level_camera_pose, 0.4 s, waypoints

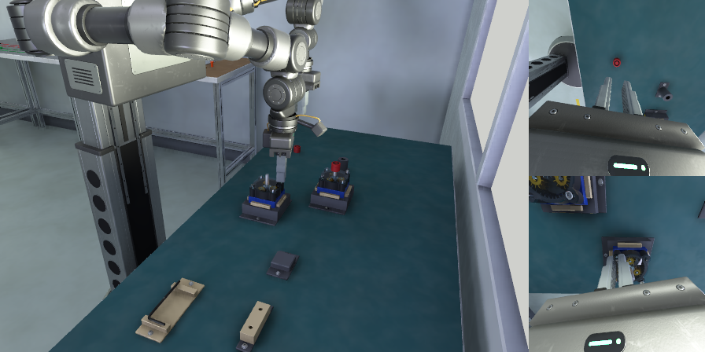R 45 427 809, 0 100 0, -15 0 -99, 7. L 112 369 1142, 0 100 0, 85 0 -53, 20. Base. Camera 515, 0 47 88, 100 -1 0
R511607452500600500485500401007 L528592535500600500585500447020 B500500500

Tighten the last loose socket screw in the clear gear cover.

R511607452500600500485500401022
